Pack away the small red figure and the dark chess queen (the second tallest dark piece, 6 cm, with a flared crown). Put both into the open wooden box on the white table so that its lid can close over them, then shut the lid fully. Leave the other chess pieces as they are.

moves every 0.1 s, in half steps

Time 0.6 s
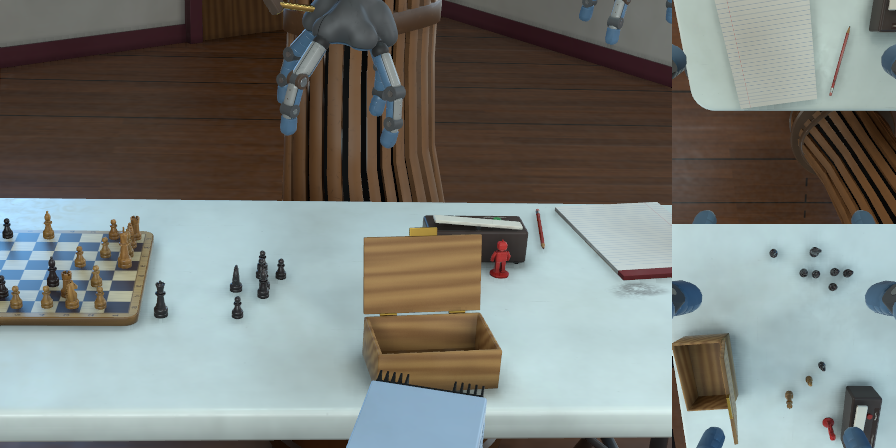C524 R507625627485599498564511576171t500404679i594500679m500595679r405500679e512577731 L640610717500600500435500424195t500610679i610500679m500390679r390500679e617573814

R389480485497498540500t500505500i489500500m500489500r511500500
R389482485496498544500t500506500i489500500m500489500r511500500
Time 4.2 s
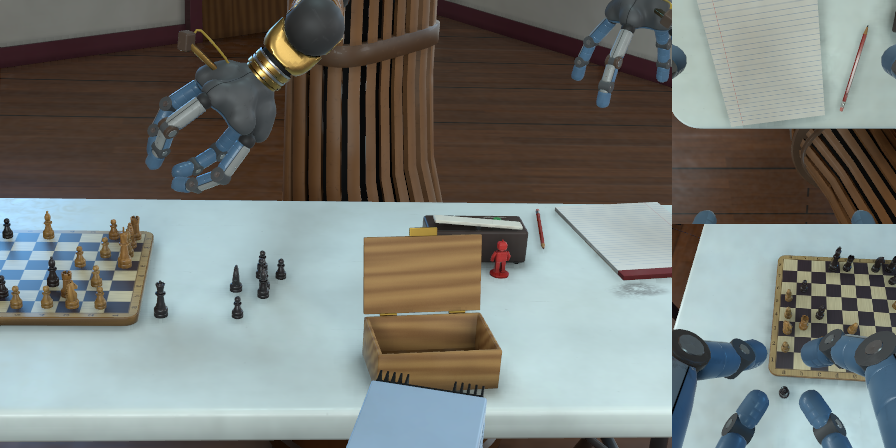C524 R452645618430571491541550577046t500467679i533500679m500533679r467500679e503600729 L640638717500600500435500424195t500610679i610500679m500390679r390500679e616599814

R500538504e499538494 L500540502e500538496
R500534504e499538494 L500536504e500538496
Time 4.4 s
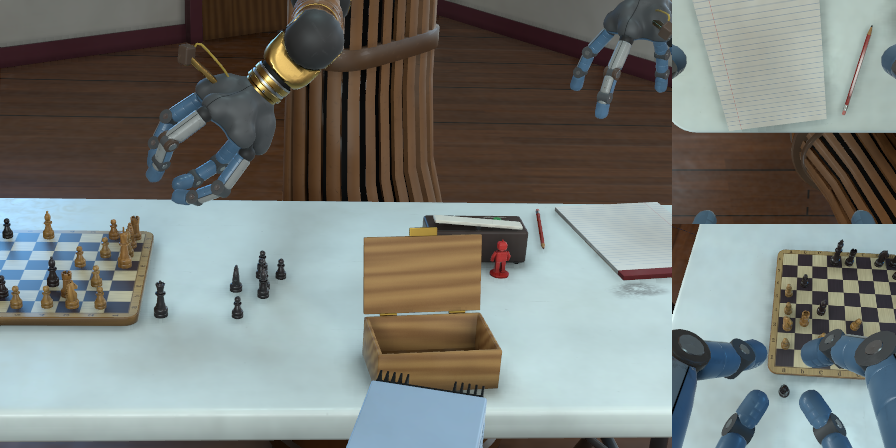C524 R452649618430571491541550577046t500467679i533500679m500533679r467500679e503605729 L640643717500600500435500424195t500610679i610500679m500390679r390500679e616603814

R500536504e501538494 L500538504e500538496
R500536502e501538494 L500538504e502538496
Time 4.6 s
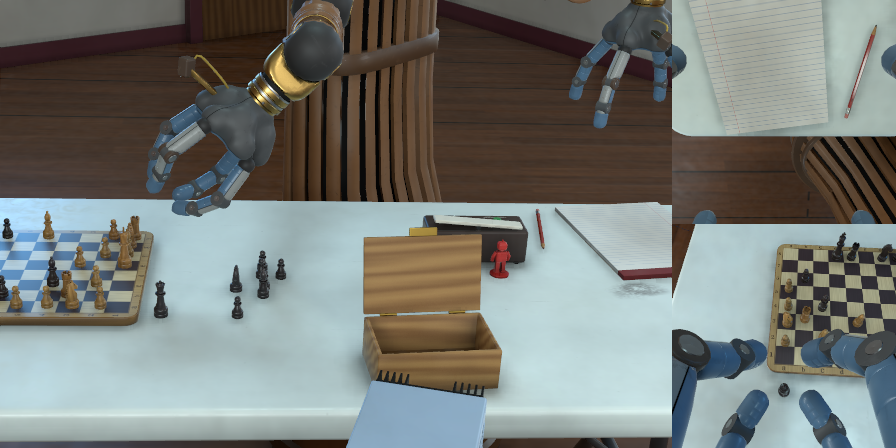C524 R452654618430571491541550576046t500467679i533500679m500533679r467500679e503609729 L640647717500600500435500424195t500610679i610500679m500390679r390500679e616608814

R500538502e499538494 L500538502e502538496
R500538502e499538494 L500538502e500538496
